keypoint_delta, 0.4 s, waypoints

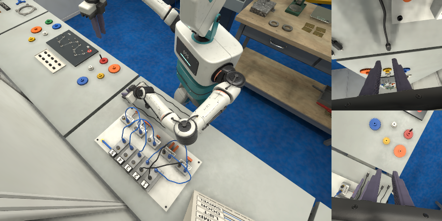R -328 546 760, -12 99 4, 39 1 92, 27. L -244 844 604, -59 65 47, -62 0 -78, 28. Base. Camera 1767, 0 87 49, 100 0 0

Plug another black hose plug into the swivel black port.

R500500500 L477558506497498501496498501 B500500500
